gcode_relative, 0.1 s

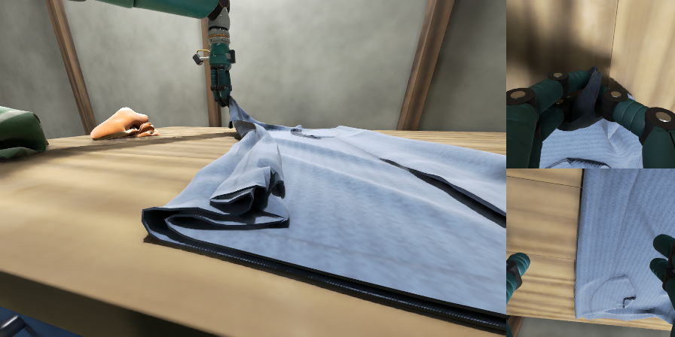R 422 -92 1010, 23 5 -97, -39 92 -5, 109, tips 0 -64 146, 12 62 147, -12 62 147. L 653 363 919, 11 2 -99, 97 21 12, 0, tips 0 6 142, 12 -7 144, -12 -7 144. Base. Head 25 18. Camera 172 39 880, 86 40 -31, 42 -91 0

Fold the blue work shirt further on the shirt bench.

T1 G91 G1 X0.0 Y0.0 Z0.0 A0.0 B0.0 C0.0 S109.6
T2 G91 G1 X4.2 Y-10.9 Z7.6 A0.3 B-1.1 C0.0 S0.0
